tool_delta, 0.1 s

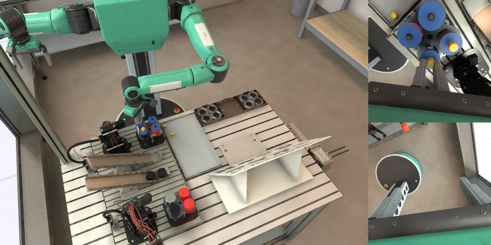R -644 758 922, -1 100 1, -98 -1 -21, 110. L -222 980 793, 0 100 0, -46 0 -89, 14. Base. Camera 1926, -1 78 62, 100 1 0

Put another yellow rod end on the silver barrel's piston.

R501500500 L501500498501500500486 B500500500
